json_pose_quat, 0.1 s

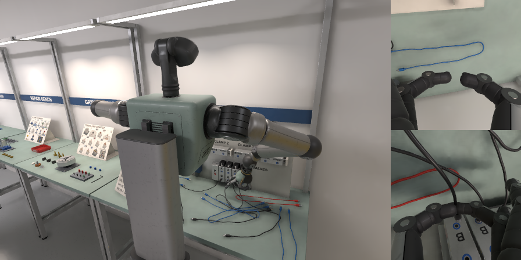R 485 -138 57, 22 28 -93, -12 96 26, 0, tips 0 -7 128, 23 77 145, 0 5 131, -23 77 145. L 458 501 203, 6 -3 -100, 34 94 0, 11, tips 0 15 129, 23 -101 130, 0 -14 131, -23 -101 130. Base. Camera -594 -458 793, 83 47 -31, 48 -88 -5
{"right": {"position": [0.485, -0.138, 0.057], "rotation": [0.119, -0.044, 0.982, 0.136], "gripper": 0.000, "thumb": [0.000, -0.007, 0.128], "index": [0.023, 0.077, 0.145], "middle": [0.000, 0.005, 0.131], "ring": [-0.023, 0.077, 0.145]}, "left": {"position": [0.458, 0.501, 0.203], "rotation": [0.034, 0.173, 0.984, -0.007], "gripper": 0.011, "thumb": [0.000, 0.015, 0.129], "index": [0.023, -0.101, 0.130], "middle": [0.000, -0.014, 0.131], "ring": [-0.023, -0.101, 0.130]}, "base": [0.000, 0.000, 0.000]}

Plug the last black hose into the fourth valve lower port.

{"right": {"position": [0.487, -0.138, 0.054], "rotation": [0.121, -0.045, 0.982, 0.137], "thumb": [0.000, -0.002, 0.125], "index": [0.023, 0.078, 0.145], "middle": [0.000, -0.004, 0.125], "ring": [-0.023, 0.078, 0.145]}, "left": {"position": [0.457, 0.501, 0.203], "thumb": [0.000, 0.016, 0.129], "index": [0.023, -0.103, 0.129], "ring": [-0.023, -0.103, 0.129]}}
